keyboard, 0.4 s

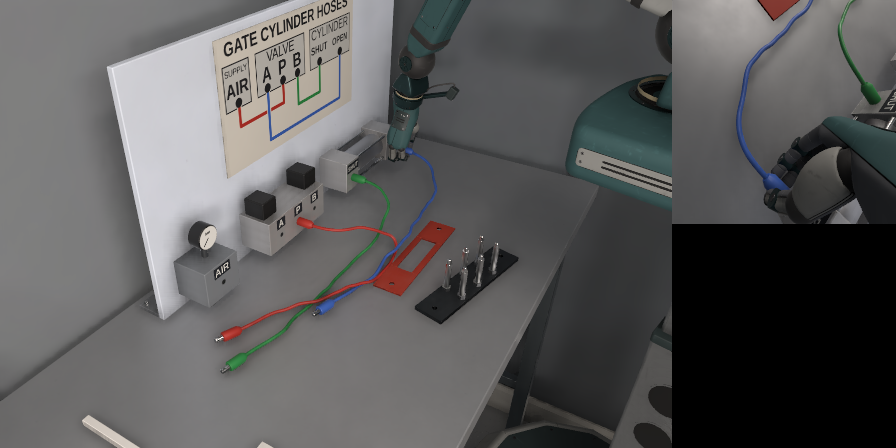R 166 649 1293, 21 76 62, -50 63 -60, 11, tips 15 35 123, 21 61 124, 4 61 125. Base. Camera 713, 0 55 83, 100 0 0

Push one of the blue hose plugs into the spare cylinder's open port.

> a1 r1 w2 k1 q1 l1 x11
